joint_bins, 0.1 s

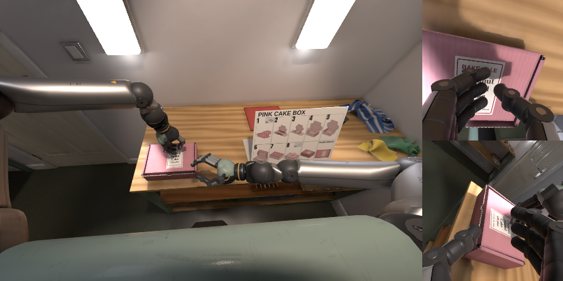R joints 49 60 -94 135 -3 -9 90, 358 26 989, 24 91 -35, 71 8 70, 40, tips 0 -25 145, 23 32 147, 0 32 147, -23 32 147. L joints 101 36 -116 108 -60 5 -102, 505 132 938, 2 -16 -99, 13 -98 16, 8, tips 0 11 145, 23 -12 148, 0 -15 148, -23 -13 147. Torso joints 787. Base. Head -4 54. Camera 129 -7 1503, 58 -4 -81, -7 -100 0

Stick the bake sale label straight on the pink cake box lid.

128 128 128 128 128 128 128 124 128 125 128 128 131 128 128 131 128 128 131 128 133 141 129 136 126 131 124 152 128 132 127 128 125 127 128 125 127 128 125 128 128 128 128 128 128 128
